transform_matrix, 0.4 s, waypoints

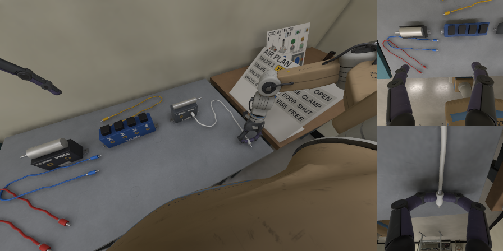R 224 -437 -1, -25 6 -97, -23 -97 0, 8, tips 0 -13 128, 0 11 129. L 453 228 367, 0 0 -100, 0 -100 0, 126, tips 0 75 146, 0 -74 147. Base. Head -26 54. Camera 83 -34 566, 52 -25 -81, -44 -90 0
right matrix: 0.939 -0.232 -0.253 0.224 -0.223 -0.973 0.063 -0.437 -0.261 -0.002 -0.965 -0.001; gripper: 0.008; thumb: 0.000 -0.013 0.128; index: 0.000 0.011 0.129
left matrix: 1.000 0.000 -0.002 0.453 0.000 -1.000 0.002 0.228 -0.002 -0.002 -1.000 0.367; gripper: 0.126; thumb: 0.000 0.075 0.146; index: 0.000 -0.074 0.147
base: 0.000 0.000 0.000
head: -0.452 0.944

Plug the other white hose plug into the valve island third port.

right matrix: 0.939 -0.231 -0.253 0.225 -0.223 -0.973 0.063 -0.437 -0.261 -0.002 -0.965 0.009; gripper: 0.000; thumb: 0.000 0.003 0.118; index: 0.000 -0.013 0.112
left matrix: 1.000 0.000 -0.003 0.453 0.000 -1.000 0.001 0.228 -0.003 -0.001 -1.000 0.367
head: -0.450 0.943
